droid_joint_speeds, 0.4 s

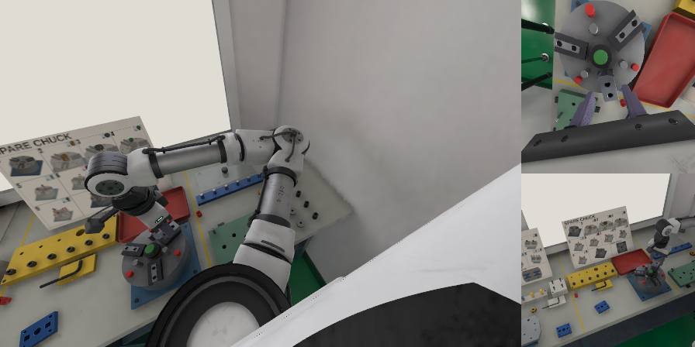R joints 47 93 -78 136 100 -96 -30, 546 119 989, 0 0 -100, 86 51 0, 49. Torso joints 662. Base. Head -26 49. Camera 240 -34 1451, 60 -29 -75, -44 -90 0

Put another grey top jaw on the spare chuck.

[0.01, 0.01, 0.02, -0.01, 0.02, -0.01, 0.01, 0.58, 0.000, 0.000, 0.000, 0.000, 0.00, 0.00]
